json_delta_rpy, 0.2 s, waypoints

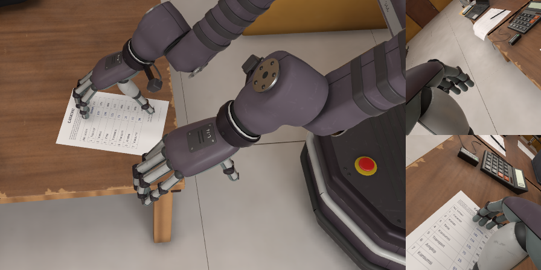R 731 -80 320, -7 1 -100, 99 -10 -7, 114, tips 15 -25 137, 21 109 141, 4 110 141, -13 110 136, -28 111 118. L 630 245 562, 0 0 -100, -100 0 0, 114, tips 15 24 137, 21 -109 141, 4 -109 140, -13 -110 136, -28 -111 118. Camera 730 756 1400, -13 -57 -81, -99 13 6

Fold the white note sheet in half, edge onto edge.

{"right": {"position": {"x": 5.3, "y": 11.0, "z": -7.0}, "rotation": {"roll": -0.7, "pitch": -4.2, "yaw": -9.2}, "thumb": {"thumb_x": 0.0, "thumb_y": 0.2, "thumb_z": 0.1}, "middle": {"middle_x": 0.0, "middle_y": -0.2, "middle_z": 0.0}}, "left": {"position": {"x": 0.0, "y": -0.1, "z": -0.1}, "rotation": {"roll": 0.0, "pitch": -0.1, "yaw": 0.0}}}
